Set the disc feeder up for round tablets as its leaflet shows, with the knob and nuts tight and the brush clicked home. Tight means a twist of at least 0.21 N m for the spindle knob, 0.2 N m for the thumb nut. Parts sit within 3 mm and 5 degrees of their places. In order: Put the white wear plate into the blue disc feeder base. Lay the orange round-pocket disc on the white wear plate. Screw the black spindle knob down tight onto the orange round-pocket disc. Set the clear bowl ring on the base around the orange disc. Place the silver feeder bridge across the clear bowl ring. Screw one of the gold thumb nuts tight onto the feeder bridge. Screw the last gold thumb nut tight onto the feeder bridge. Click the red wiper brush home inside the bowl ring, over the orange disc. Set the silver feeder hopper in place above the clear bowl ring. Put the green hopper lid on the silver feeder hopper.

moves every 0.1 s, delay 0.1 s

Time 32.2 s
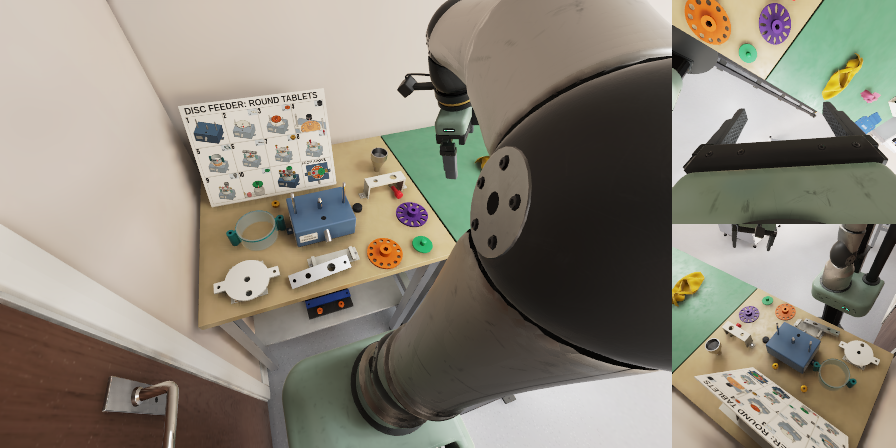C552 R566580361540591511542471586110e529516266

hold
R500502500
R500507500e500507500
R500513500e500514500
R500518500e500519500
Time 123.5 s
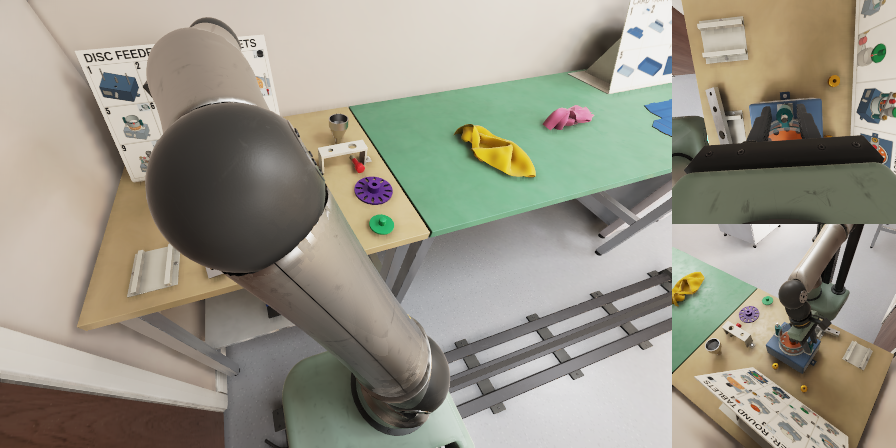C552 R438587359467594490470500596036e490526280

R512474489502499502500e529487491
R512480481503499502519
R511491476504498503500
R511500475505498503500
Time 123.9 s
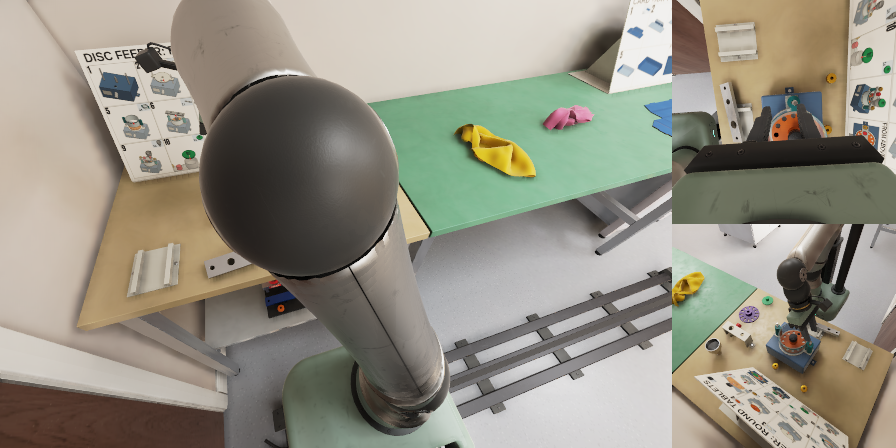C552 R443577353464593493469495595054e506519274

R511505475505498503500
R510510474505498503500e585495522
R510515471507498504500e582504524
R510517467509497505500
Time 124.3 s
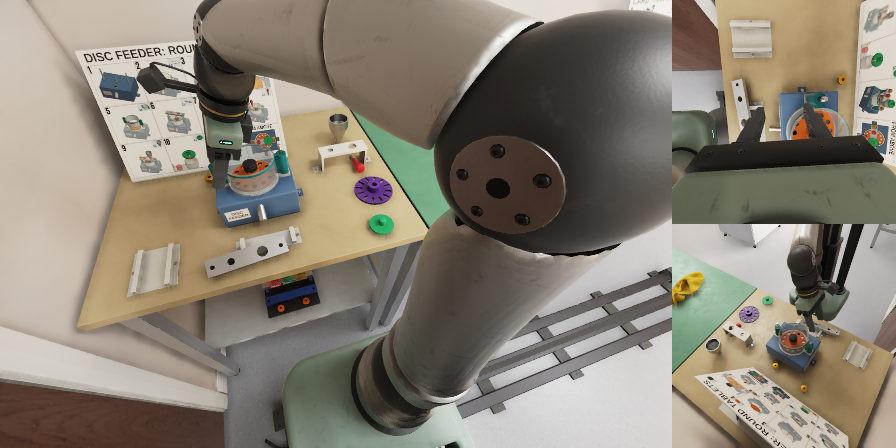C552 R448582339459591501467484593055e541517281

R511521464510497506500
R511526463510497505500e548512500
R511528464508497504500e539513505
R508528468506498503500e530513509
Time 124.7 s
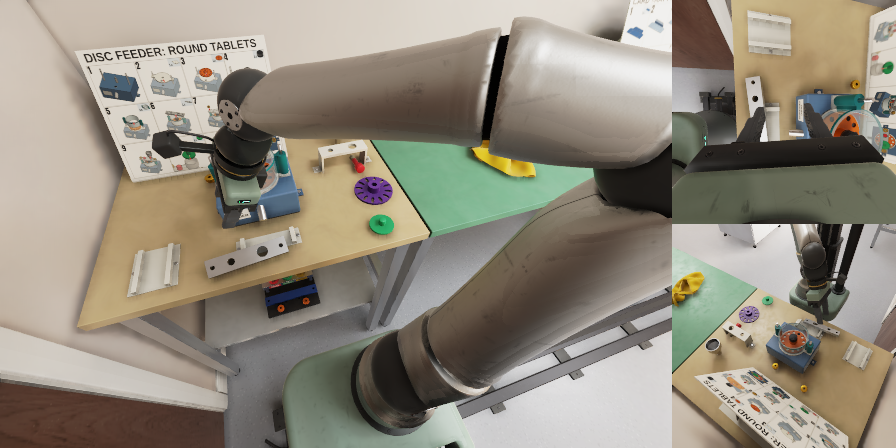C552 R452591326452587511465469588055e563522283

R505523476504499502500e518509509
R503517484e508505507
R501512491
R499508495
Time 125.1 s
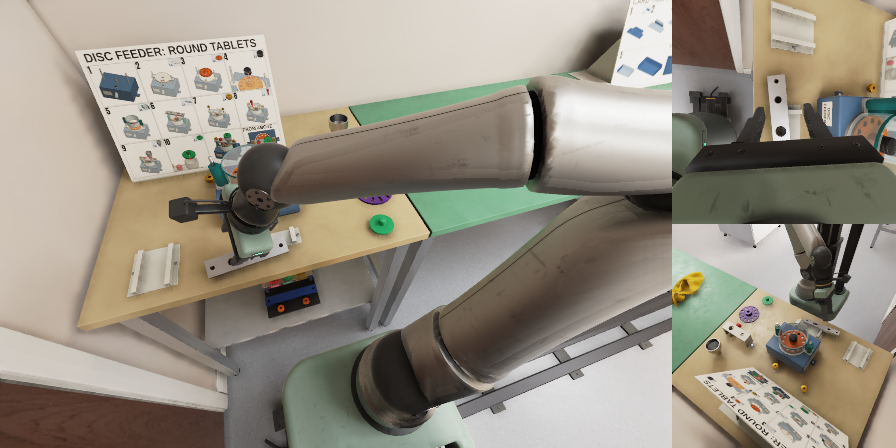C552 R455600316450585515464464586055e568525285

R499506498
R499503500
hold
hold
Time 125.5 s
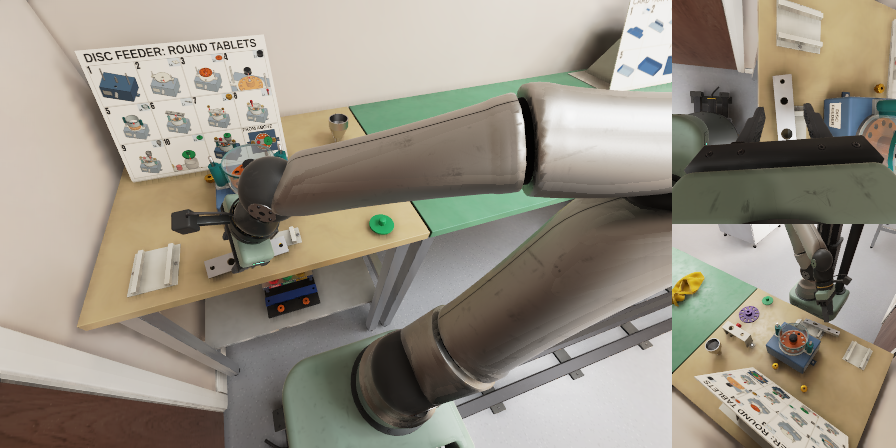C552 R454602315450585515464464586055e567524285

hold
R500501500
hold
R500500500
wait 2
R497505501500499500494
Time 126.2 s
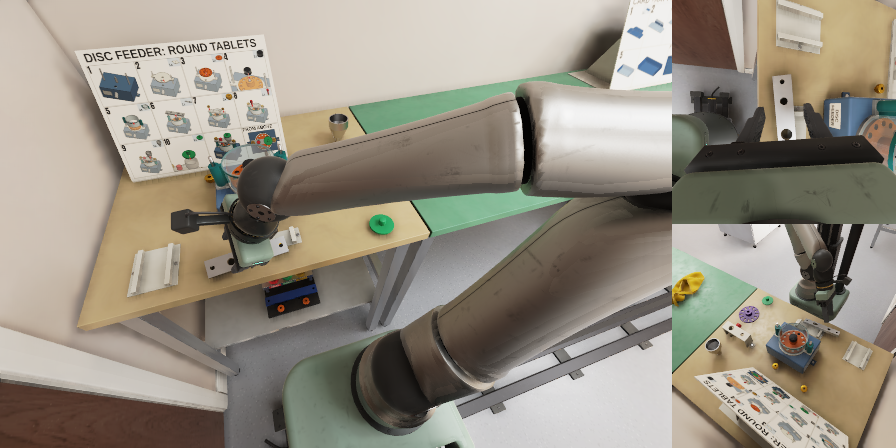C552 R454602315450585515464464586055e567524285

R493511502
R490517502
R489519503500500499500
R488519503
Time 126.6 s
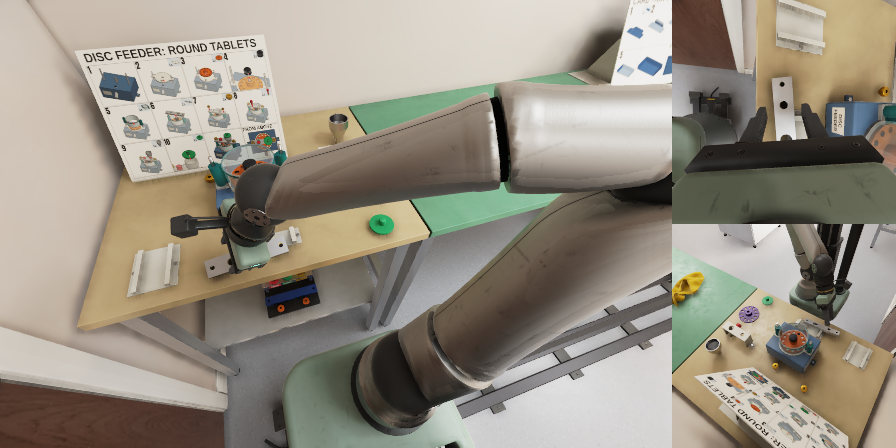C552 R451608316450585514463464586049e559522286

R490516502
R493512502
R496508501
R498504501
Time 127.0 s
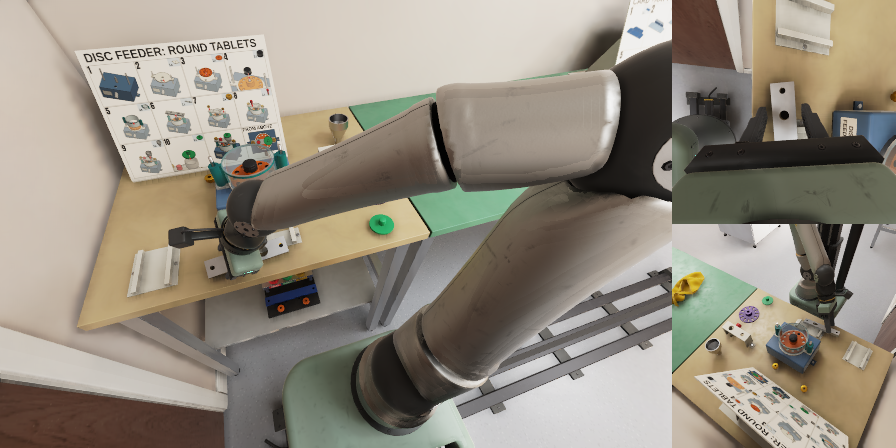C552 R447614317450586514463465586049e551520286

R499502500
hold
R499501500500500500460
R499501500500500500460
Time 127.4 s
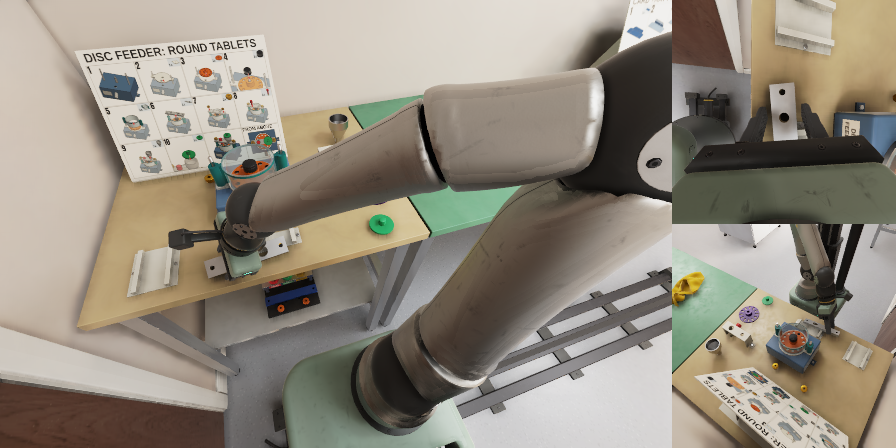C552 R446615317451586514463465586038e550519287

R499501500500500501462
R500501500
hold
hold
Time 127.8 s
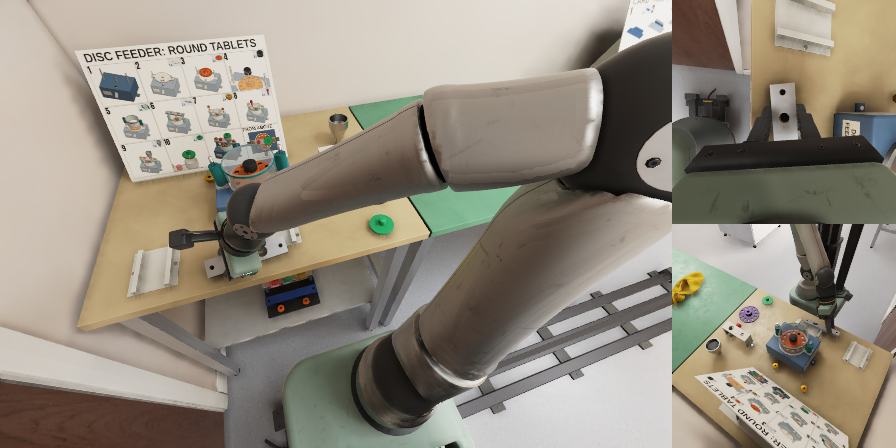C552 R446615317450585514463464586036e551520287

R500496500
R500490500
R500486500
R500485500
R500484501e507501498
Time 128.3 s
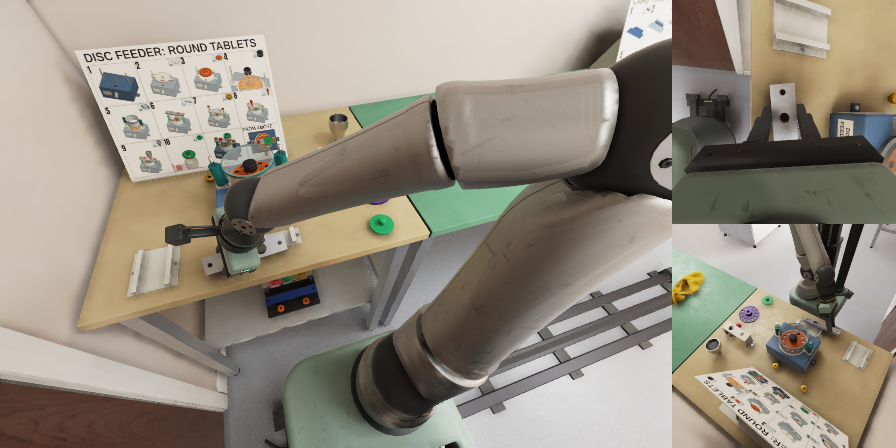C552 R446611317450585514463465586036e554520287

R500485500
R500489500
R500493500
R500496500
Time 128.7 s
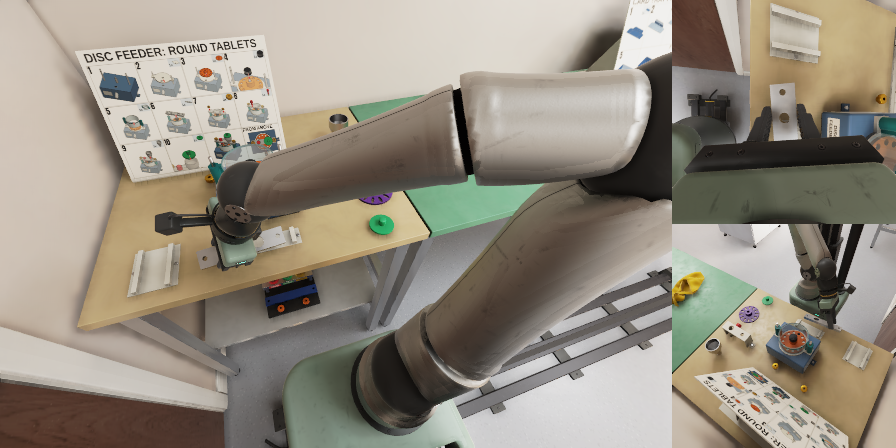C552 R446605317450585514464465586036e557521287

R500497500
R500498500
hold
hold
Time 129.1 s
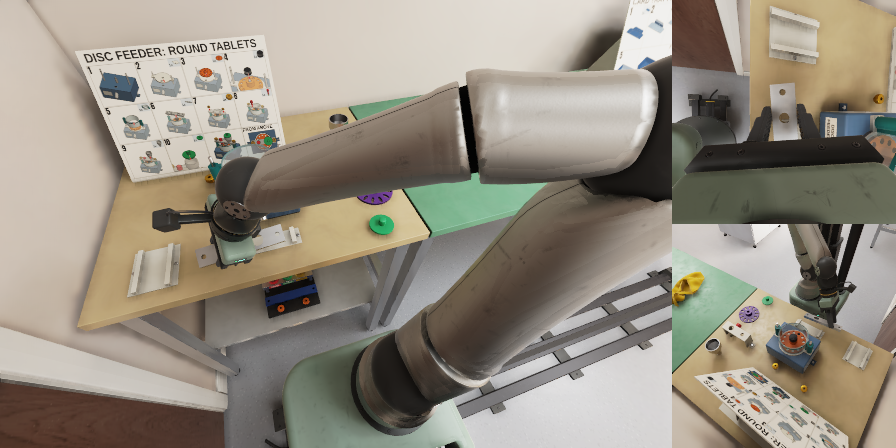C552 R446604317450585514463465586036e557521287

hold
R500500500500500499500
hold
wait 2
R500493500
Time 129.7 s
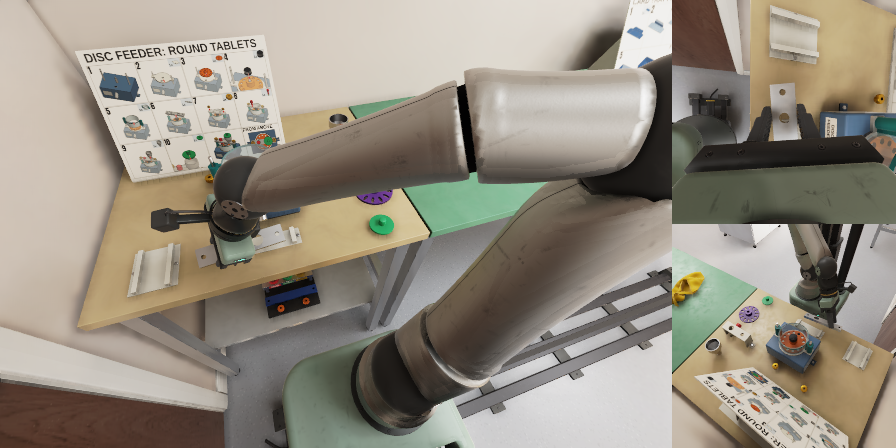C552 R446604317450586514463465586036e557521287

R500485501
R500478508499500500500
R500473516497501499500
R500470526494502497500e496501510
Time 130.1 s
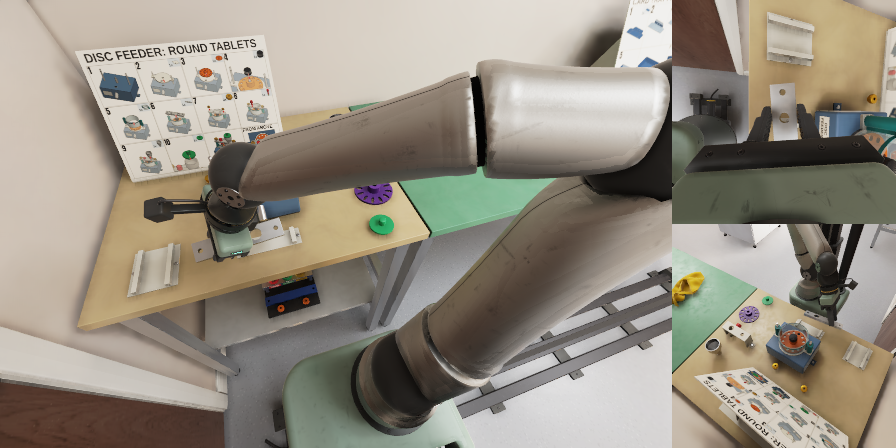C552 R446597320451586513463466587036e559522289

R499469534491502496500e487499511
R498470538489503496500
R499471539489503496500
R499471539489503496500
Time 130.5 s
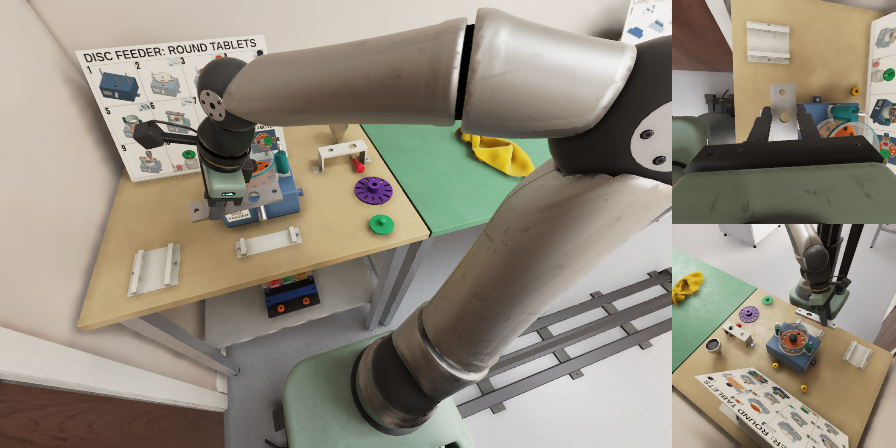C552 R446583335456590502465481592036e551522295

R499472540489503497500
R499475540491503497500
R499480540493502498500
R499491533496501499500
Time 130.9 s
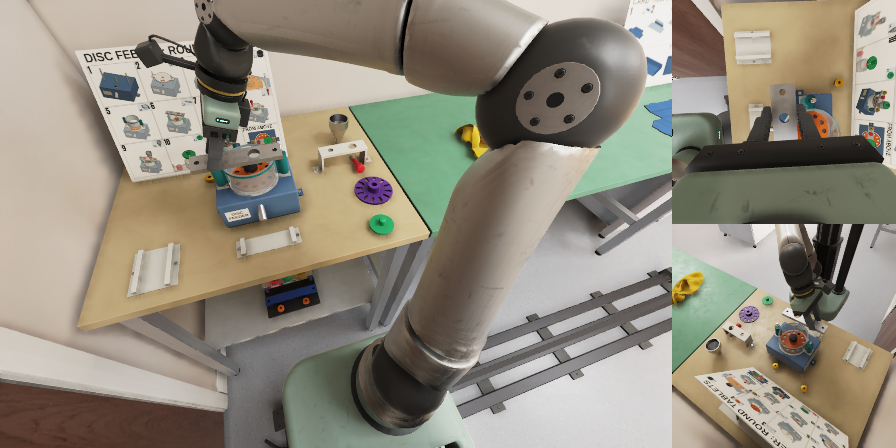C552 R446572352460591489468498595036e542525308

R499501524
R499507513
R500511505
R500510501
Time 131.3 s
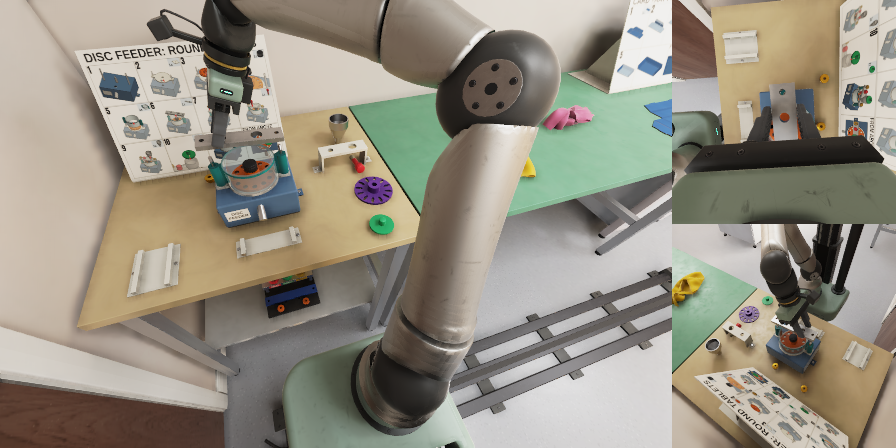C552 R445573361461591487469500595036e540528314

R500507500
R500505500
hold
hold
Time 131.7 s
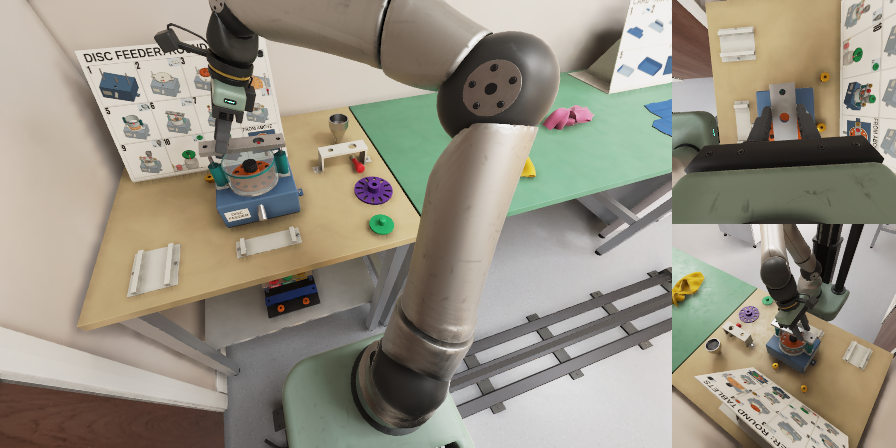C552 R445576361460591487469500595036e541528314

hold
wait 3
R500502500500501497500
R500503499501501494500
R499502499501501494500
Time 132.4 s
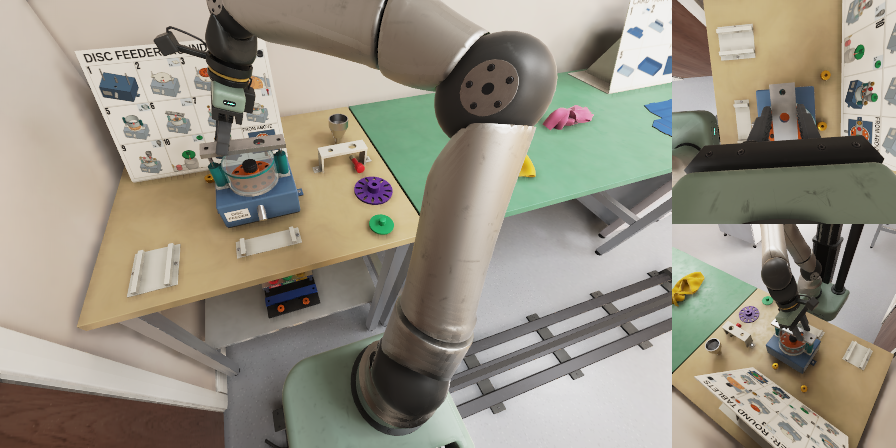C552 R445576361464593488470501595036e539528314

R500501500501501496500
hold
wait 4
R499501500
R499503500
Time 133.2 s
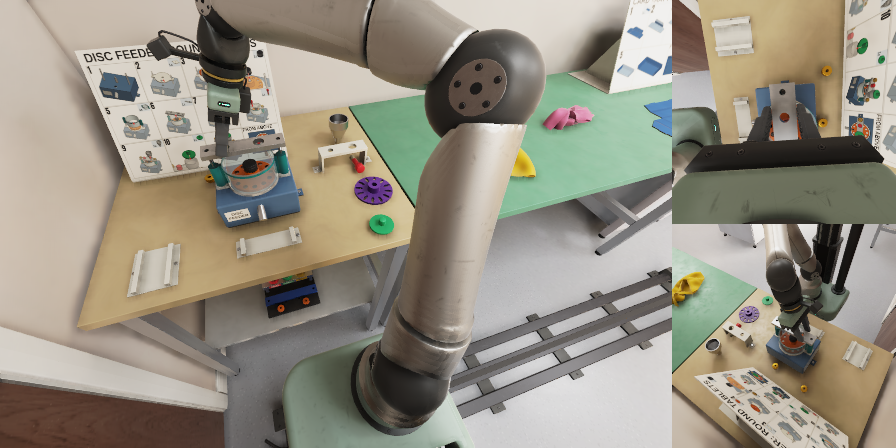C552 R445577361467594489470501596036e537528314

R500503501
R500503501
R500505500
R500506499
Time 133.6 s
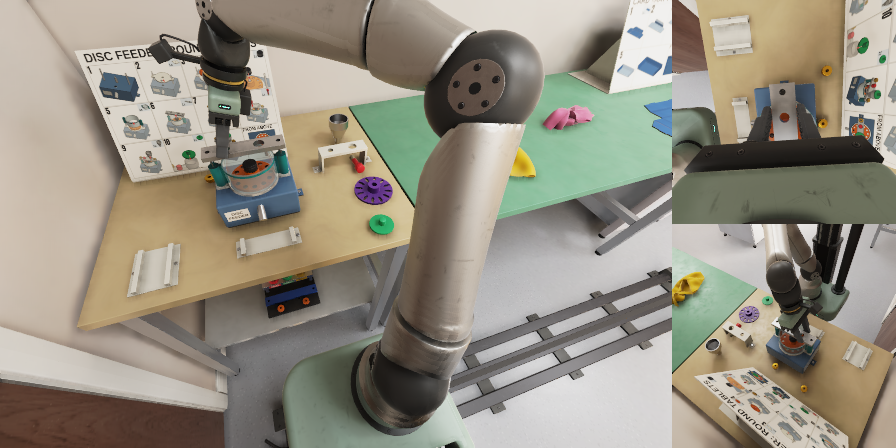C552 R445579361467594489470501595036e537528315

R500504500
hold
hold
hold
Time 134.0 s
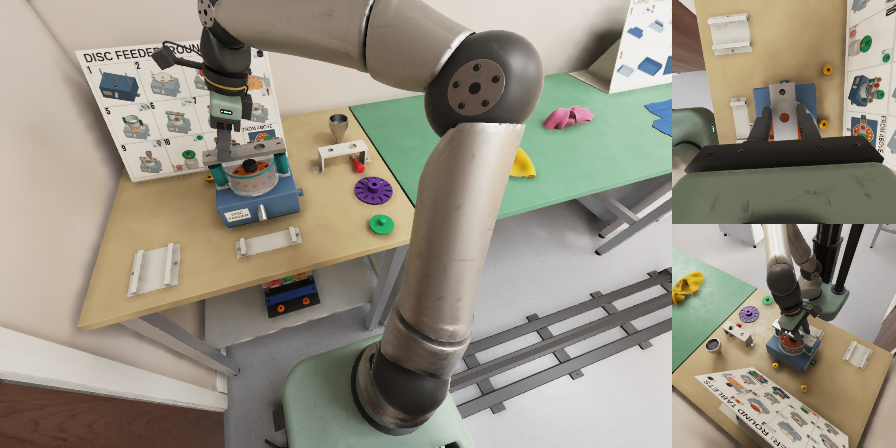C552 R445580361467594489470501596036e537528315

R501501501
R501503502
R500503499
R498502497
R500501498
